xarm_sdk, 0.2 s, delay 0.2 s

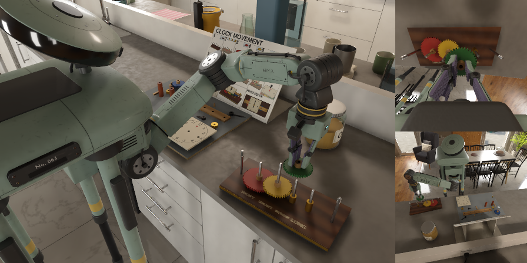R 500 -380 179, 0 1 -100, 12 -99 -1, 17. Base. Camera -66 -660 719, 51 62 -60, 75 -66 -5
arm.set_servo_cartesian([499.8, -380.4, 179.5, -179.4, 0.0, 6.7])
arm.set_gripper_position(117)
base.move(0.0, 0.0, 0.0)

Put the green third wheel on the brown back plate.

arm.set_servo_cartesian([499.4, -385.8, 157.6, -180.0, 0.2, 7.5])
arm.set_gripper_position(62)
base.move(-0.3, 0.0, 0.0)
